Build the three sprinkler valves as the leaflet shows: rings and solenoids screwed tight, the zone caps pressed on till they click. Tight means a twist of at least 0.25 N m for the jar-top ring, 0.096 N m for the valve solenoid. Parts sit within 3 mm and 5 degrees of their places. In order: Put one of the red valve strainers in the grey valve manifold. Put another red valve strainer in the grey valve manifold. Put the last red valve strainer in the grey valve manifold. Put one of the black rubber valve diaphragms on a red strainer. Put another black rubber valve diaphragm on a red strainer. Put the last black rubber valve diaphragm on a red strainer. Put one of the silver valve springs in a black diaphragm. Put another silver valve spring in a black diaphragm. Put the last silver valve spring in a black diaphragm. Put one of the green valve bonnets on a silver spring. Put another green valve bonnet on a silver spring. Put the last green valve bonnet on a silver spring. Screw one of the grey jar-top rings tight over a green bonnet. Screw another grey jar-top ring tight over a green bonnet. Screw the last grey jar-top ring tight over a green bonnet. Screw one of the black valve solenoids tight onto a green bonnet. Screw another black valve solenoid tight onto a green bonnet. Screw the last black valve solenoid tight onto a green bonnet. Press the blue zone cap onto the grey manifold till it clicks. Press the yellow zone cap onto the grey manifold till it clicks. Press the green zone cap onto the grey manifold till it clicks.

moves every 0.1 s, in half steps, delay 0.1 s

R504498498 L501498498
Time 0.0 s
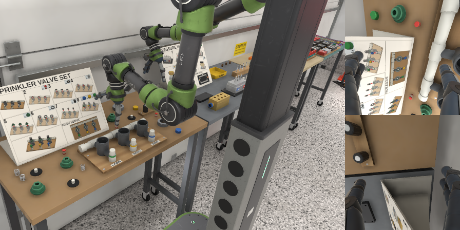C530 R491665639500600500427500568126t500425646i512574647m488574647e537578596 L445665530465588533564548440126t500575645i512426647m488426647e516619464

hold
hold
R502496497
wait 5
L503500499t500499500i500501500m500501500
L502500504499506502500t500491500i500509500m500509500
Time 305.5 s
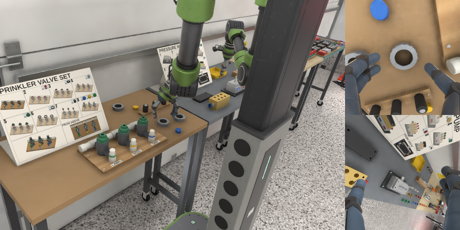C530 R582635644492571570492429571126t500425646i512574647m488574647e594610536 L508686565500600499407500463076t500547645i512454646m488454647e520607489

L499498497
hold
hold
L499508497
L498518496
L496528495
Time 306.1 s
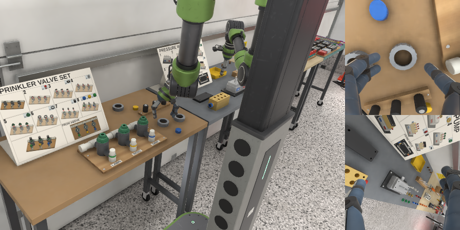C530 R582635644492571570492430571126t500425646i512574647m488574647e594610536 L508686565500600499407500463076t500547645i512454646m488454647e520607489

L498532496
L499532497
L499528497
L498520499
L498514499
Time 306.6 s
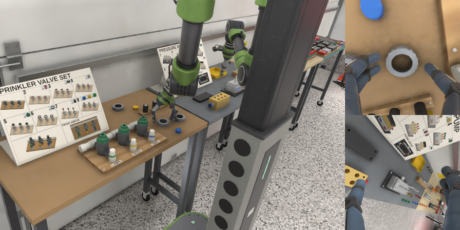C530 R582635644492571570492430571126t500425646i512574647m488574647e594610536 L507692565500600499407500463076t500547645i512454646m488454647e520606491

hold
hold
hold
hold
L502500497t500491500i500509500m500509500
L503498495t500488500i500512500m500512500
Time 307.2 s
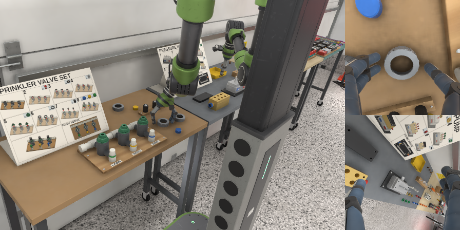C530 R582635644492571570492430571126t500425646i512574647m488574647e594610536 L507694565500600499407500463075t500547645i512454646m488454647e520606492

Lt500488500i500512500m500512500
Lt500488500i500512500m500512500
Lt500488500i500512500m500512500
Lt500498500i500501500m500501500
Lt500493498i500504499m500504499
Lt500487497i500508498m500508498
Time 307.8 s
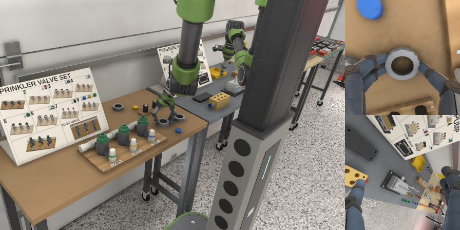C530 R582635644492571570492430571126t500425646i512574647m488574647e594610536 L508694565500600499407500463052t500535646i512466647m488467647e520606491

L499500497t500486497i500510498m500510498
Lt500486497i500512498m500512498
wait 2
L502486497
L502472497
L499450495
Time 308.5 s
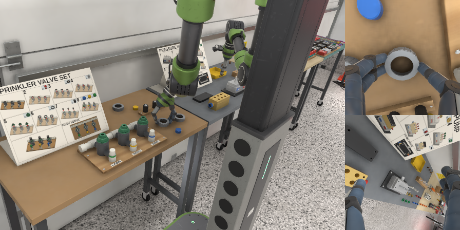C530 R582635644492571570492430571126t500425646i512574647m488574647e594610536 L508693565500600499407500463050t500533645i512467647m488467647e520606491

L493436492
L486428480
L479426467500502500500
L473428459
L467430453
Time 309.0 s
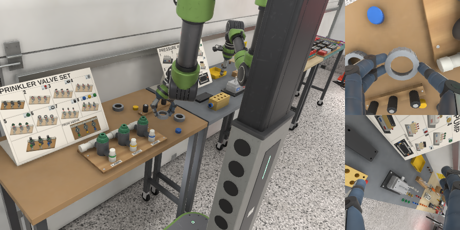C530 R582635644492571570492430571126t500425646i512574647m488574647e594610536 L505680562500600499407500464050t500533645i512467647m488467647e519608484

L463432451500500500500
L460436449500498500500
R501498498 L455450442500490500500
L450466434500482500500
L446480430500478500500
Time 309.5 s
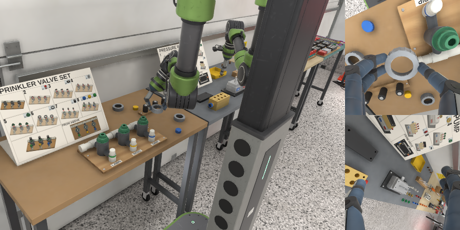C530 R582635644492571570492429571126t500425646i512574647m488574647e594610536 L496667550500600500408500460050t500533645i512467647m488467647e518610471

L445486427500476500500
L447492432500478500500
L450500439499480502500
L459510451499482502500
L471520462499482502500
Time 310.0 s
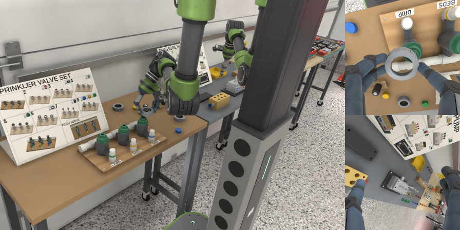C530 R582635644492571570492429570126t500425646i512574647m488574647e594610536 L486666538501600500415501448050t500533645i512467647m488467647e518610463

L483524477500484500500
L494524487500488500500
L499516495
L499508497499496502500
hold
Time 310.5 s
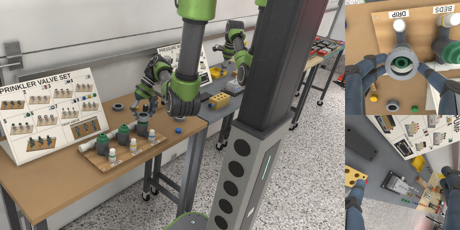C530 R582635644492571570492429571126t500425646i512574647m488574647e594610536 L483670535500600500420500440050t500533645i512467647m488467647e519610462

hold
hold
L501504498502496501500
L501508498502492501500
L503510499500486500500
L503512499500484500500
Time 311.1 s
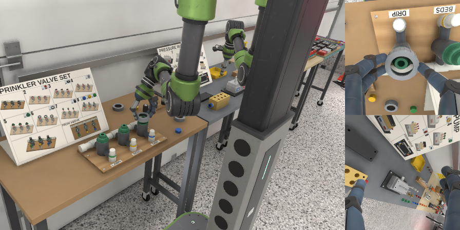C530 R582635644492571570492429570126t500425646i512574647m488574647e594610536 L483671535500600500421500439050t500533645i512467647m488467647e519610462

L503512499500482500500
L504512498500484500500
L502508497501486498500
L502506497501490498500
hold
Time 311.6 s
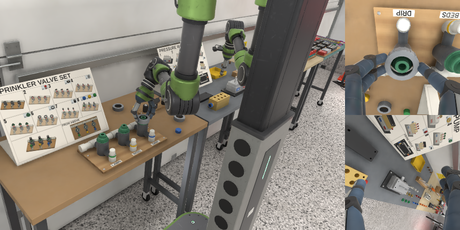C530 R582635644492571570492430571126t500425646i512574647m488574647e594610536 L484673535500600500428500430050t500533645i512467647m488467647e518610464

hold
hold
L501502498
L501504498
L501506498
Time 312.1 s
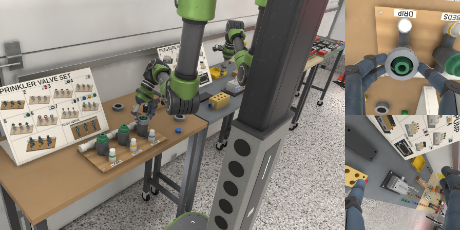C530 R582635644492571570492429571126t500425646i512574647m488574647e594610536 L484674535501600500430500428050t500533645i512467647m488467647e518610464

L501506498
L501506498
L501506498
L501506498
L501508498
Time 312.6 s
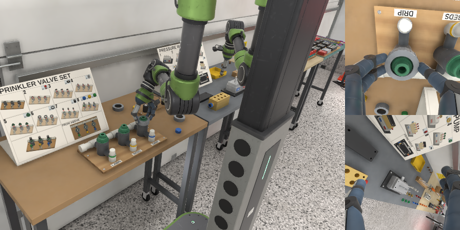C530 R582635644492571570492429570126t500425646i512574647m488574647e594610536 L484675535500600500430500428049t500534645i512467647m488467647e518610464

L500506500
hold
hold
hold
hold
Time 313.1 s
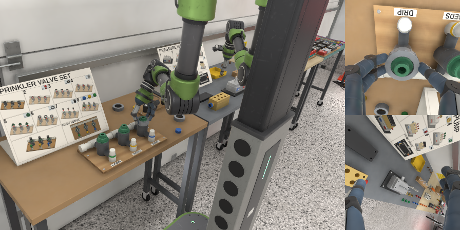C530 R582635644492571570492429570126t500425646i512574647m488574647e594610536 L484676535501600500430501428049t500534645i512468647m488467647e518610465

L501504498499508502500
L503504499499518502500
L503506499500530500500
L501506498500540500500
L501504498500548500500
L501504498502552501500
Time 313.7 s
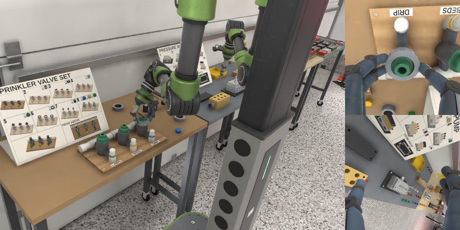C530 R582635644492571570492429570126t500425646i512574647m488574647e594610536 L484676535500600500421500438049t500534645i512468646m488468647e518610463

L501504498502552501500
L502504497500552500500
L502504497500552500500
L501504498500552500500
L504504498500546500500
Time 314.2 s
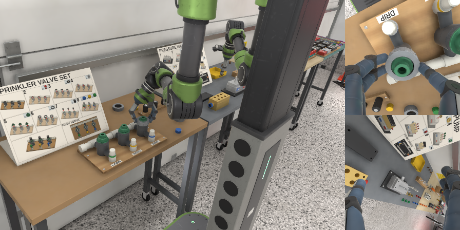C530 R582635644492571570492429570126t500425646i512574647m488574647e594610536 L484676535500600500405500470049t500534645i512468646m488468647e520610457

L504504498502536501500
L504504498502522501500
L504504498500512500500
hold
hold
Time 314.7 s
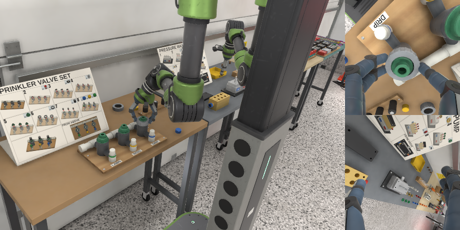C530 R582635644492571570492429570126t500425646i512574647m488574647e594610536 L484676535500600500400500492049t500534645i512468646m488468647e521610453

hold
L502504497500508500500
L502504497500518500500
L501504498500530500500
L503504499500540500500
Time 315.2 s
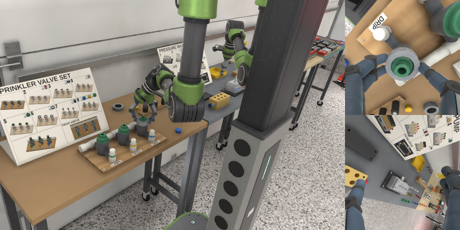C530 R582635644492571570492429570126t500425646i512574647m488574647e594610536 L484676535500600500400500501049t500534645i512468646m488468647e521610451

L501504498500546500500
L501504498502550501500
L502504497502550501500
L502504497500552500500
L501504498500552500500
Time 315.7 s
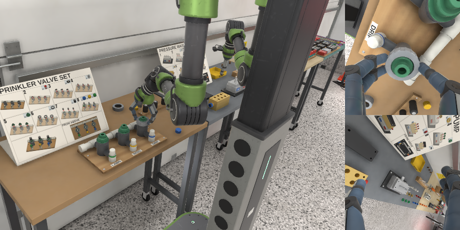C530 R582635644492571570492429570126t500425646i512574647m488574647e594610536 L484676535500600500406500534049t500534645i512468646m488468647e523609447

L501504498500552500500
L502504497500550500500
L502504497502550501500
L502504497500550500500
L501504498501550498500
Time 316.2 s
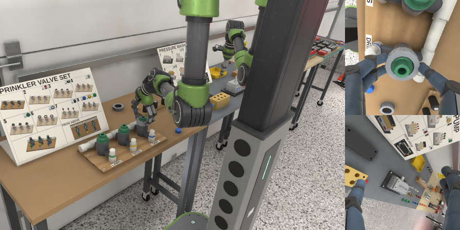C530 R582635644492571570492429570126t500425646i512574647m488574647e594610536 L484676535500600500421500562049t500534645i512468646m488468647e525608444

L502504497501544498500
L502504497502534501500
L502504497502522501500
hold
hold
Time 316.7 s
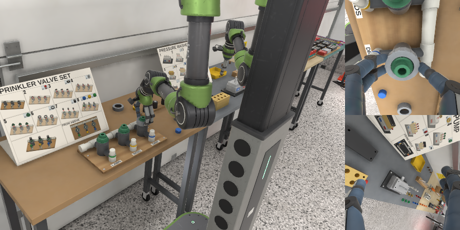C530 R582635644492571570492429570126t500425646i512574647m488574647e594610536 L484676535500600500439500579049t500534645i512468646m488468647e527608442

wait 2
Lt500489498i500507499m500508498
Lt500496500i500503500m500503500
Lt500501500i500499500m500499500
Lt500502500i500498500m500498500
Lt500503500i500497500m500497500
Lt500504500i500496500m500496500
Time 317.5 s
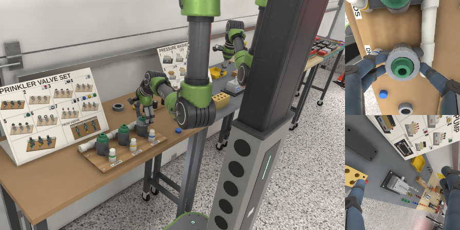C530 R582635644492571570492429570126t500425646i512574647m488574647e594610536 L484676535500600500440500580054t500536645i512466647m488466647e527608442

Lt500508500i500492500m500492500
Lt500506500
hold
hold
L501500498500498500500
L501500498500484500500
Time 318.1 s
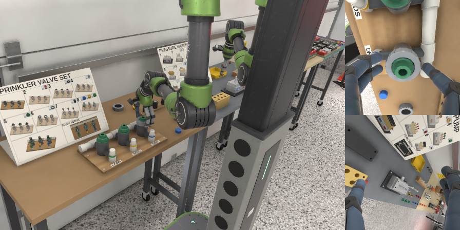C530 R582635644492571570492429570126t500425646i512574647m488574647e594610536 L484677535500600500440500580069t500544646i512458647m488458647e527608442

L501500498500466500500
L501498498500440500500
L500498500500418500500
L500498500500396500500
L499500502500382500500
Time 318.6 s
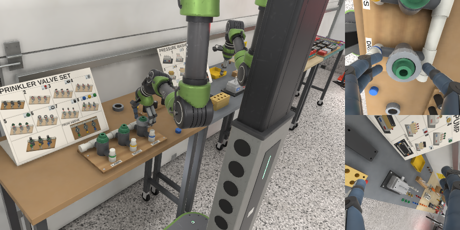C530 R582635644492571570492429570126t500425646i512574647m488574647e594610536 L484677534501600500420501560069t500544646i512458647m488458647e525608443

L499498502499374502500
L499498502499372502500
L500498500499374502500
L501498498499380502500
L502498497497398501500
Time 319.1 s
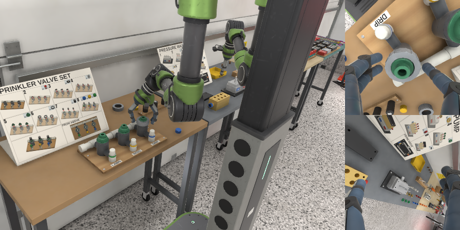C530 R582635644492571570492429570126t500425646i512574647m488574647e594610536 L484677535501600501402501479069t500544646i512458647m488458647e520610455

L502498497497418501500
L501498498498442499500
L501498498498460499500
L499500497
L501500498500490500500
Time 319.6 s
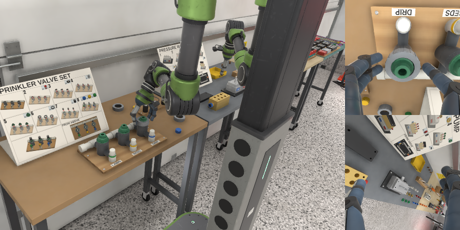C530 R582635644492571570492429571126t500425646i512574647m488574647e594610536 L484677535500600500428500430069t500544646i512458647m488458647e518610464

hold
hold
hold
Lt500496500i500504500m500504500
Lt500488500i500512500m500512500
Lt500488500i500512500m500512500
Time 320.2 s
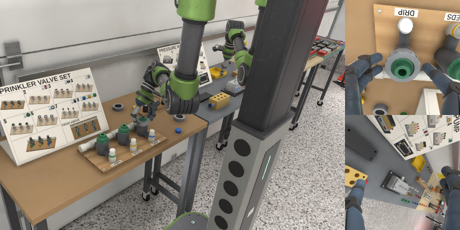C530 R582635644492571570492429571126t500425646i512574647m488574647e594610536 L484677535500600500431500427065t500542646i512460647m488459647e518610465

Lt500488500i500512500m500512500
Lt500501500i500508500m500508500
Lt500495499i500503499m500504499
Lt500489497i500506498m500507498
Lt500483496i500509497m500509497
